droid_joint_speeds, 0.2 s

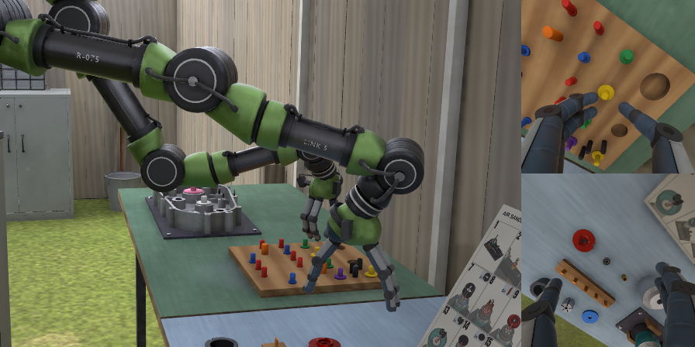R joints 3 73 3 11 -114 18, 708 -237 133, 0 -1 -100, 94 -34 0, 126, tips 0 -75 146, 12 74 147, -12 74 147. L joints 5 25 83 -24 -82 -138, 648 307 77, -6 -6 -100, 66 75 -8, 28, tips 0 23 145, 12 -22 146, -12 -22 147. Torso joints 655. Base. Camera 668 -1392 567, -10 97 -20, 99 11 3

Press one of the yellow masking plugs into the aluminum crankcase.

[0.00, -0.01, 0.03, 0.00, -0.01, 0.00, 0.00, 0.000, 0.000, 0.000, 0.000, 0.000, 0.000, 0.000, 0.000, 0.000, 0.00, -0.02, -0.04, 0.00, 0.05, 0.02, 0.78, 0.000, 0.000, 0.000, 0.000, 0.000, 0.000, 0.000, 0.000, 0.000, 0.000, 0.000, 0.000, 0.00]
